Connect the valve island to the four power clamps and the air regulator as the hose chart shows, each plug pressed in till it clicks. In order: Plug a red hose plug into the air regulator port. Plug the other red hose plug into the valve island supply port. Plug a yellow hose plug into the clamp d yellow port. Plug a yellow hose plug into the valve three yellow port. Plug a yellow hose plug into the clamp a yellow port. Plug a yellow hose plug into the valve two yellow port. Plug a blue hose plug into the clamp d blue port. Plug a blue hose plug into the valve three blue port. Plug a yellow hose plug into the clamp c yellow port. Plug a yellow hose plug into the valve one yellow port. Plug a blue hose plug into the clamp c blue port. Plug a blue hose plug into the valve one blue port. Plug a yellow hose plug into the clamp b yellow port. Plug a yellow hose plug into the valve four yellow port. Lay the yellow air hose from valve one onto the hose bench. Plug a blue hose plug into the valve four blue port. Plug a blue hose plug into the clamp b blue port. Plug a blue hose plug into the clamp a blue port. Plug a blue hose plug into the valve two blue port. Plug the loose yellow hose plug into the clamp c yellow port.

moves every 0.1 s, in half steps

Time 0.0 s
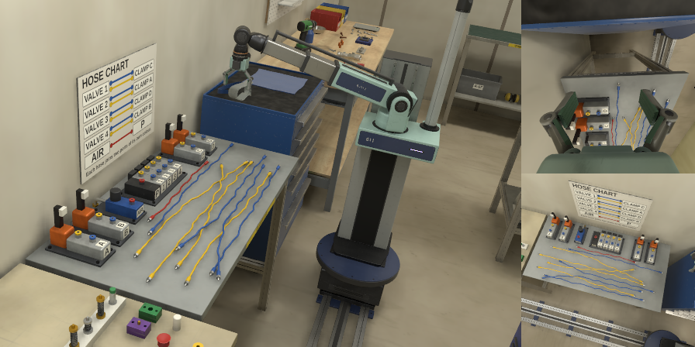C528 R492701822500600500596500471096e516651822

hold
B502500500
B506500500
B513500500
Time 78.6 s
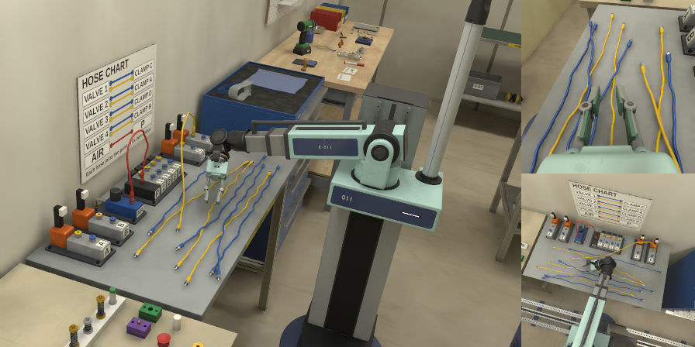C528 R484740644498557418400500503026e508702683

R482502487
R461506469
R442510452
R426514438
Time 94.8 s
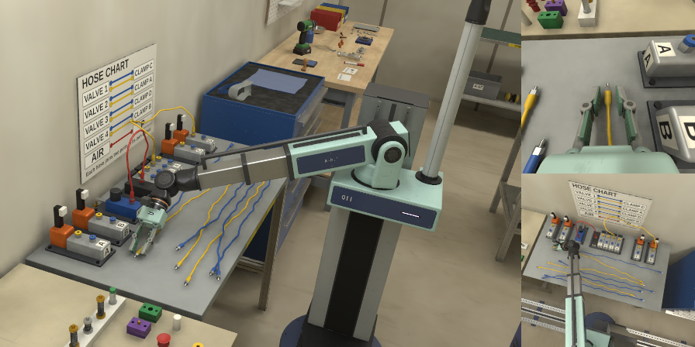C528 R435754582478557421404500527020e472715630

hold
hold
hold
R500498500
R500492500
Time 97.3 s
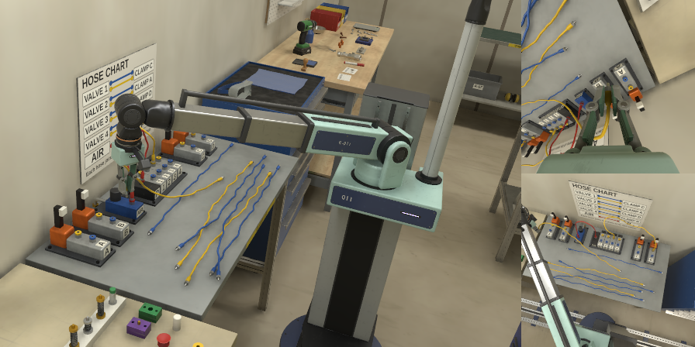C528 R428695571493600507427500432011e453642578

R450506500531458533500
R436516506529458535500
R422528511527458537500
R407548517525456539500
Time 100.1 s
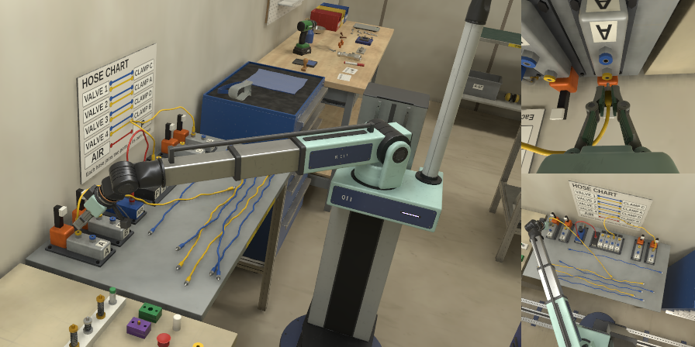C528 R395732578443580517471500404011e450685578

hold
hold
hold
hold
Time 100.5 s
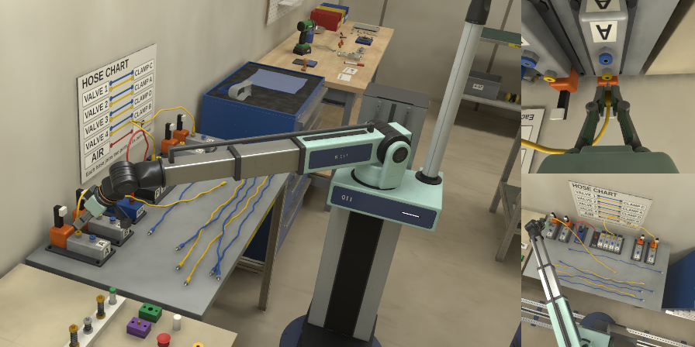C528 R395732578443580517471500404011e450685578

hold
hold
hold
hold
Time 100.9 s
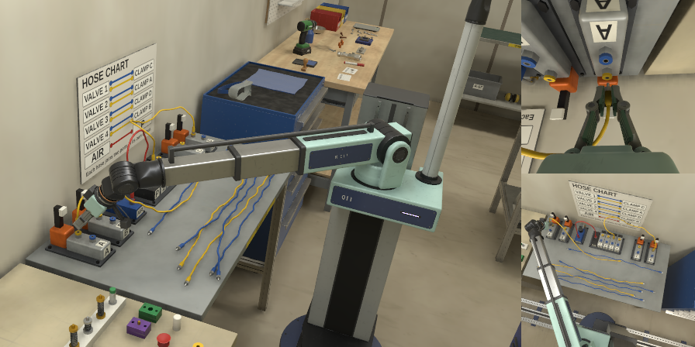C528 R395732578443580517471500404011e450685578

hold
hold
hold
hold
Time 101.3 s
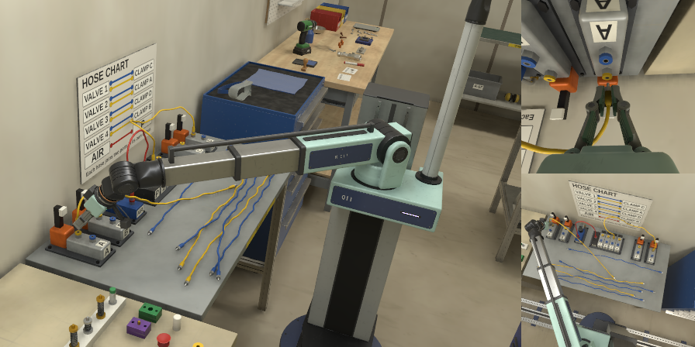C528 R395732578443580517471500404011e450685578

hold
hold
R500502502
R500504502500500498500
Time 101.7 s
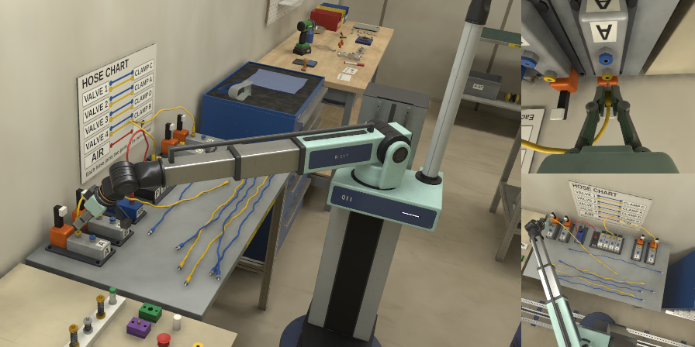C528 R395732578443580517471500404011e450685578

R500510502500500496500
R500514502498500494500
R500518502498500494500
R498520502498500492500
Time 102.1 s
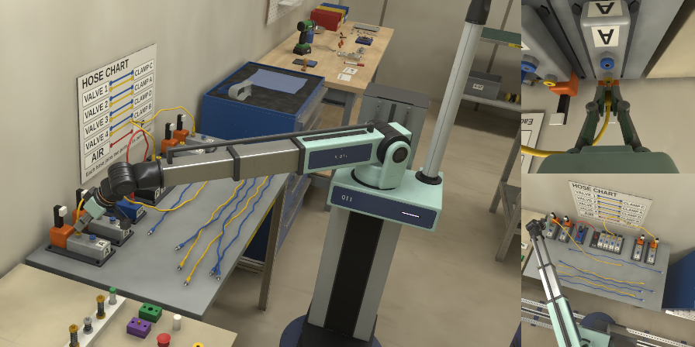C528 R395735578445582516471500404011e449686578

R498522500
R500524500498500494500
R500528500
R500532500498500494500
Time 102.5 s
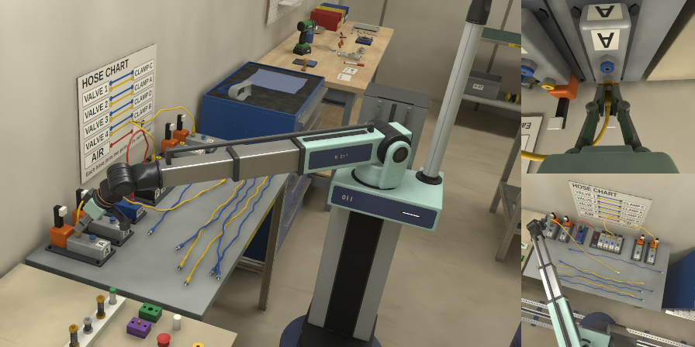C528 R395736578446583516472499404011e448687579

R498532500
R498530500
R500526500502502498500
R500526500502502500500
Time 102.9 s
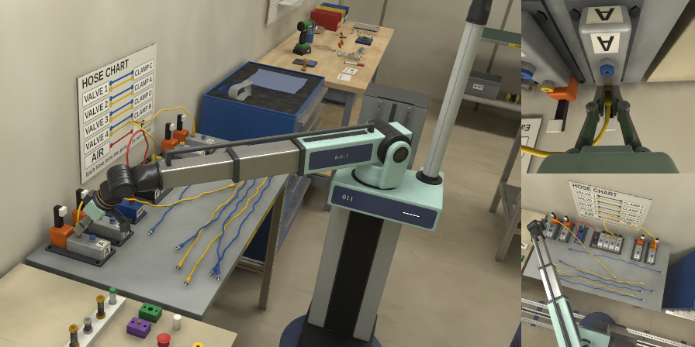C528 R395737578446582516471500404011e448688578

R500526500502502502500
R500524500500500502500
R500516500500500502500
R500508500
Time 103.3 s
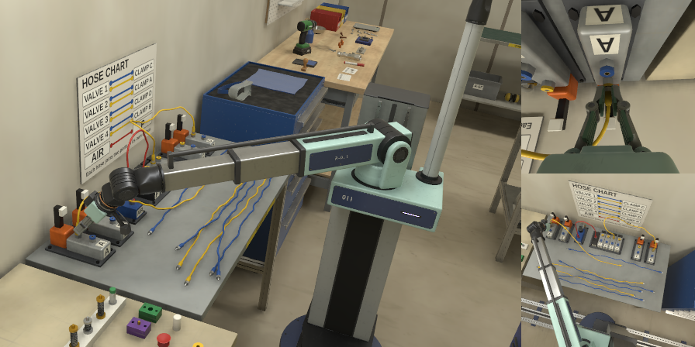C528 R395737578443580517471500404011e450690578

R502502500502500500500
R502496500
hold
hold
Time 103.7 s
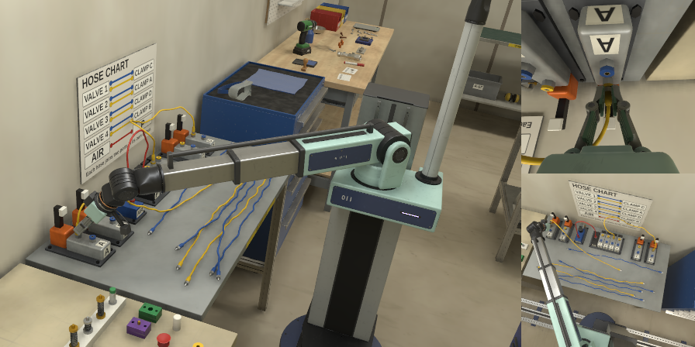C528 R395737578443580517471500404011e450689578

hold
hold
hold
hold
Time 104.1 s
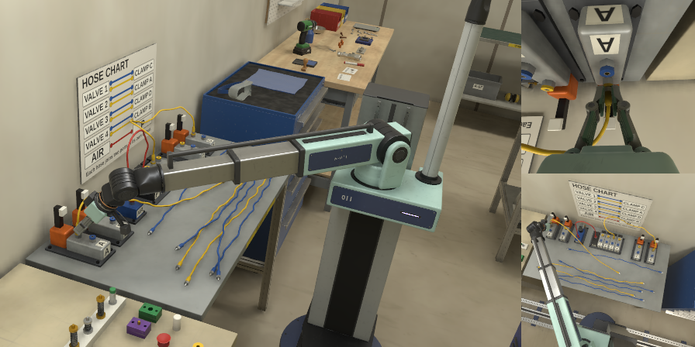C528 R395737578443580517471500404011e450689578

hold
hold
hold
hold
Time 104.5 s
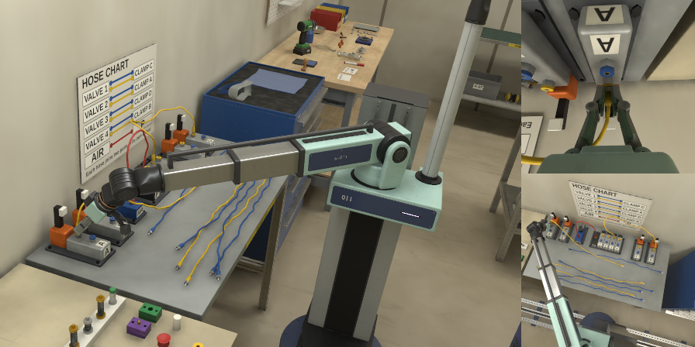C528 R395737578443580517471500404011e450689578

hold
hold
hold
hold
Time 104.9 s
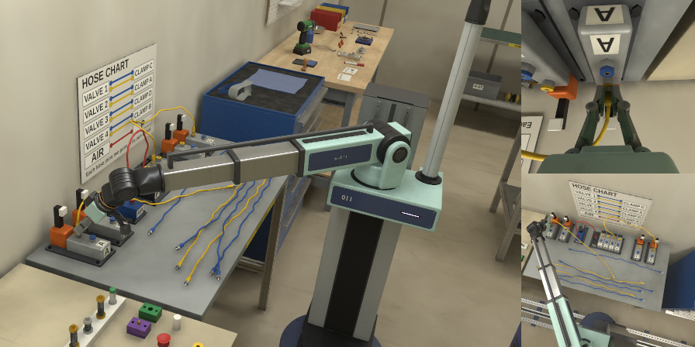C528 R395737578443580517471500404011e450689578

hold
hold
hold
hold
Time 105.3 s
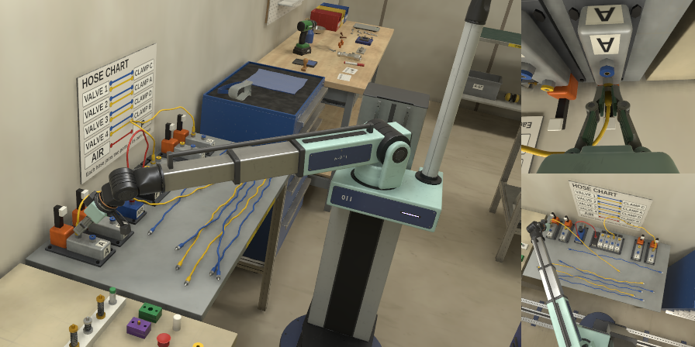C528 R395737578443580517471500404011e450689578

hold
hold
hold
hold
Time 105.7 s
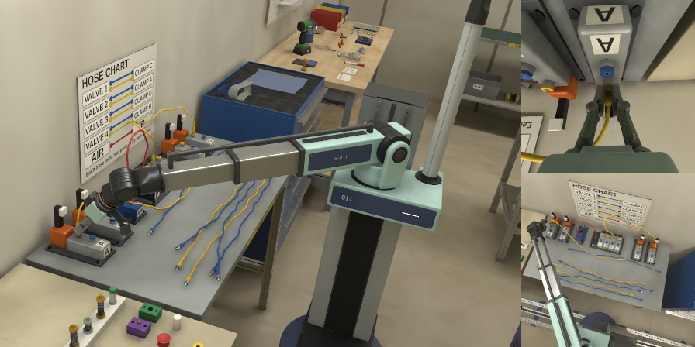C528 R395737578443580517471500404011e450689578

hold
hold
hold
hold
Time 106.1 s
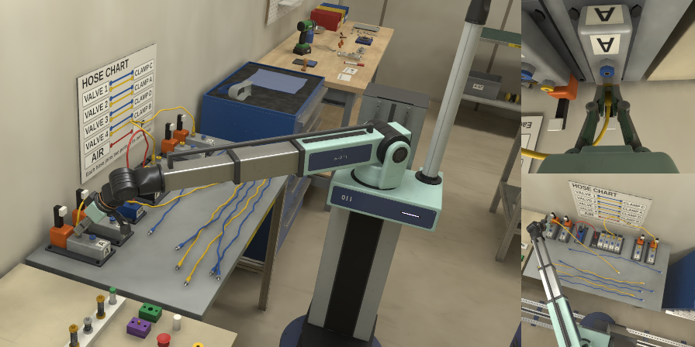C528 R395737578443580517471500404011e450689578

hold
hold
hold
hold
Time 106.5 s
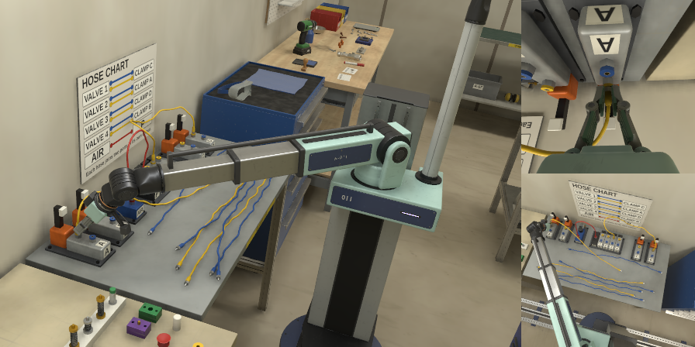C528 R395737578443580517471500404011e450689578

hold
hold
hold
hold
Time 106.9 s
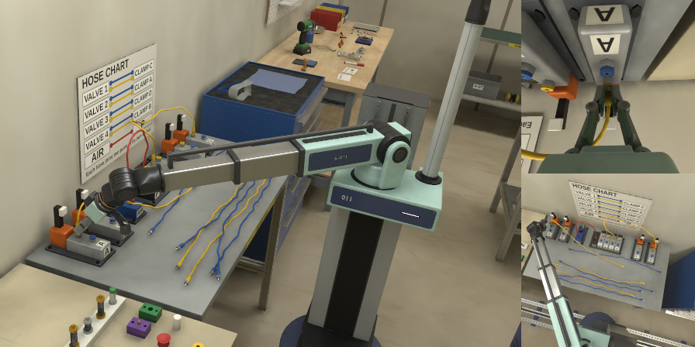C528 R395737578443580517471500404011e450689578

hold
hold
hold
hold
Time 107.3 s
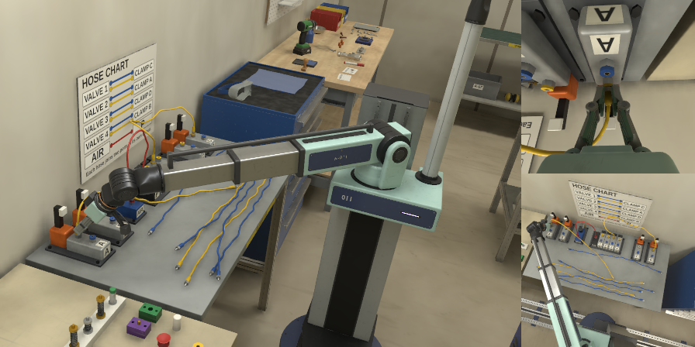C528 R395737578443580517471500404011e450689578

hold
hold
hold
hold
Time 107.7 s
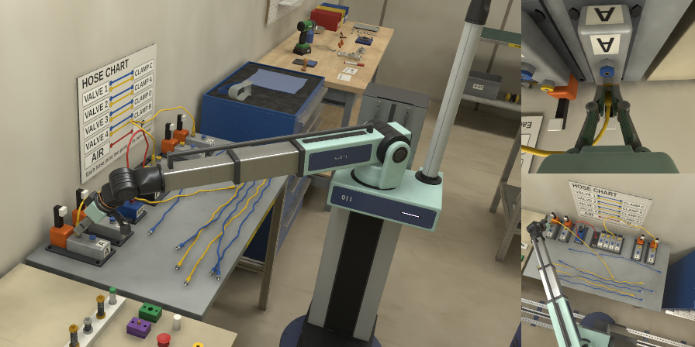C528 R395737578443580517471500404011e450689578

hold
hold
hold
R502496500500500500515
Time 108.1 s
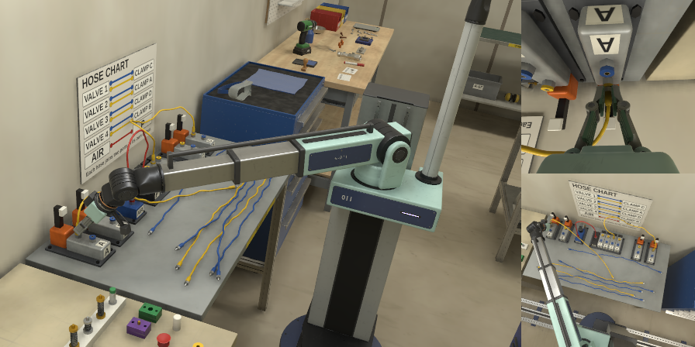C528 R395737578443580517471500404011e450689578

hold
hold
hold
hold
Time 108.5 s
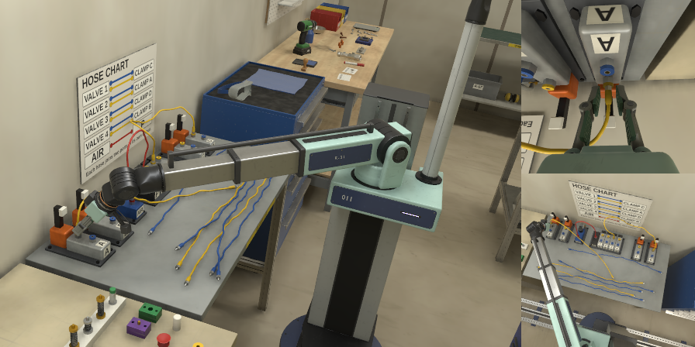C528 R395737578443580517471500404026e450689578

R504496500
R510486498
R528462493498498498500
R548434488498496494500
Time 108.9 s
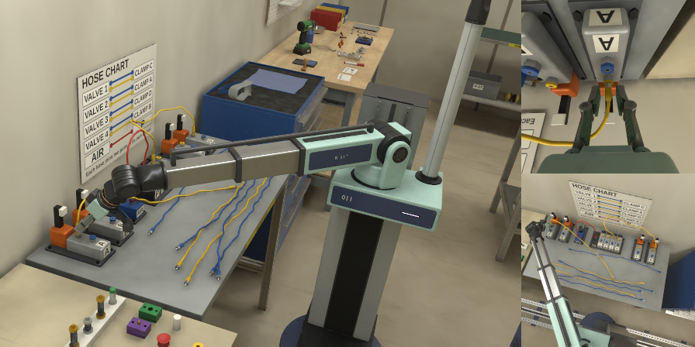C528 R397734577443581517472500404026e452687578

R572404490496490488500
R590386493495484480500
R604380505495478472500
R613382518495474468500
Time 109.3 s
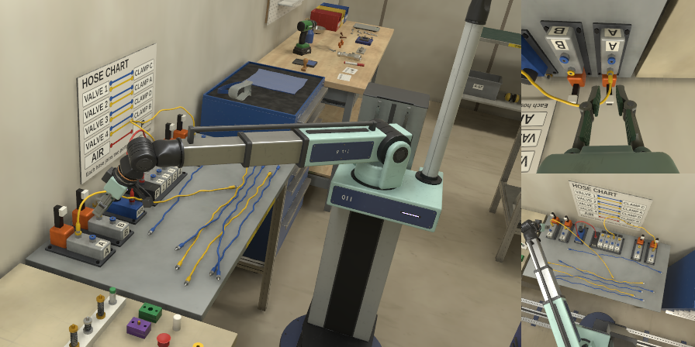C528 R412715577452587510481500402026e461669580

R619392540495472464500
R622404560495470462500
R625420580497470460500
R623436594499470460500
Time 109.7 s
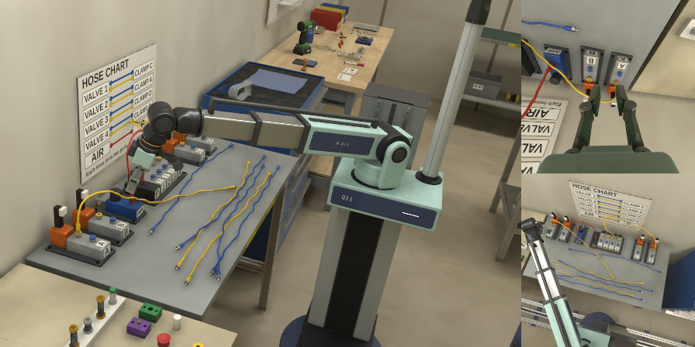C528 R433699587470595501497500400026e472651592

R622452606501470460500
R618464616503470460500
R614478624505468460500
R610490632507468460500
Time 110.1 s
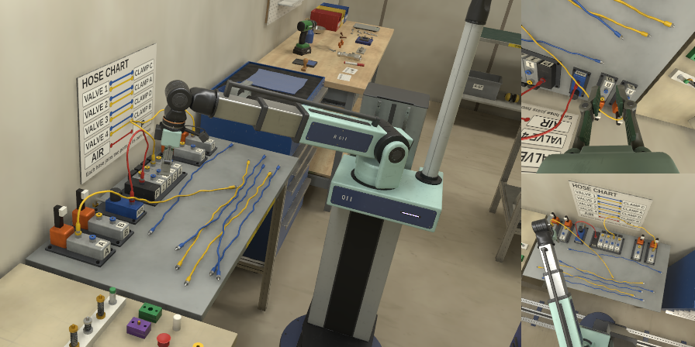C528 R452694606492600499515500401026e480642610

R607504637507470464500
R603514639507470468500
R599526639507470474500
R597536639509470476500
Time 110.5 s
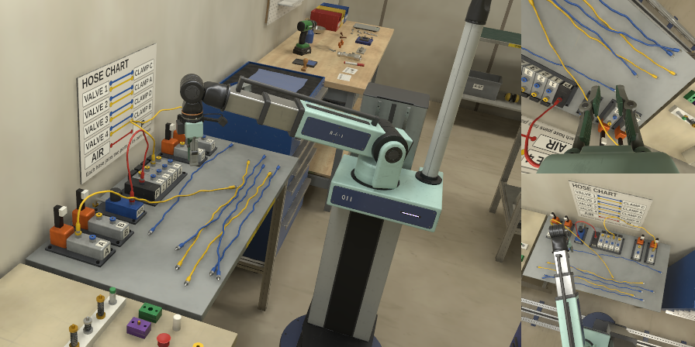C528 R469696628509600502532499405026e487644628

R595548637511468476500
R593558635513468474500
R590574625517466469500
R588590617521466465500
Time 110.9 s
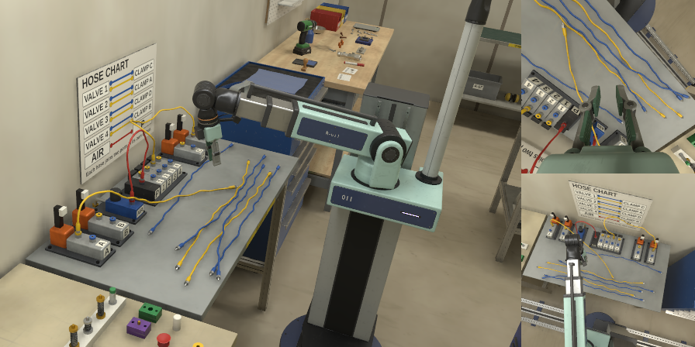C528 R484706650522597512549500413026e496653642

R579608599525466463500
R569624582525470465500
R550628558527476465500
R533624537527484467500
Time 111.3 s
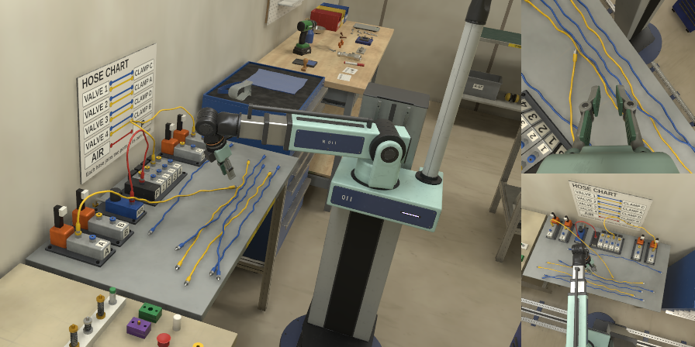C528 R495726663538588530562500422026e499672646

R519604519523490473500
R508584510517494481500
R504556504
R502532502
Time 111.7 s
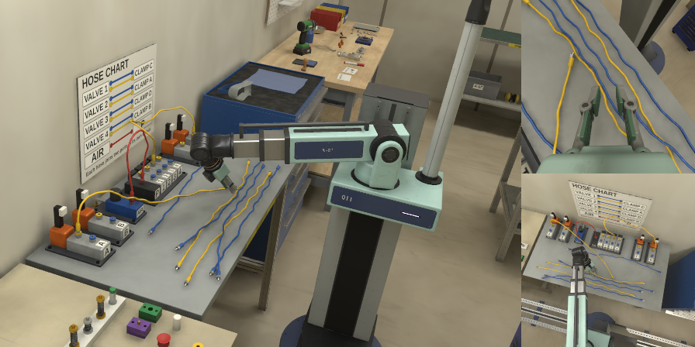C528 R497739664545580539565500424026e496689643

R500514500
R500506500500500500500
hold
hold
